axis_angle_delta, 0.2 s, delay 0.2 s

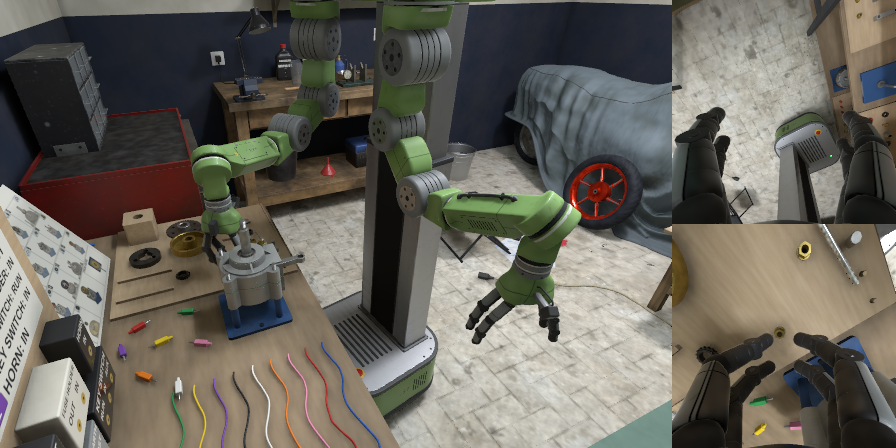R 488 25 63, -1 0 -100, -73 69 1, 22, tips 18 -19 147, 18 19 146, -18 19 147, -18 -19 147. L 114 573 70, 0 0 -100, 85 -53 0, 126, tips 18 74 147, 18 -74 147, -18 -74 147, -18 74 147. Base. Camera 693 832 645, -47 -71 -52, -83 55 -1

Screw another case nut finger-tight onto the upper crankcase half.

right position: 0.9 0.0 -1.9; rotation: 0.27 -0.66 0.70 0.8; thumb: 0.0 0.0 0.0; index: 0.0 0.0 0.0; middle: 0.0 0.0 0.0; ring: 0.0 0.0 0.0
left position: 0.0 0.0 0.0; rotation: -0.98 0.19 -0.02 0.1
base: 0.0 0.0 0.0
